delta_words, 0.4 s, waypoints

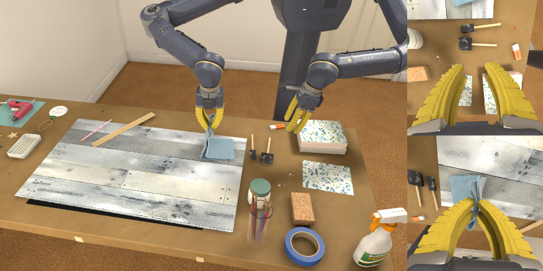R 14 726 909, 1 100 1, -99 1 12, 3. L 308 719 899, -26 96 3, 10 0 99, 42. Camera 1607, -1 65 76, 100 1 0

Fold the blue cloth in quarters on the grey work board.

R left 63 down 54 away 8 tipaway 0 close 2 L right 0 close 1
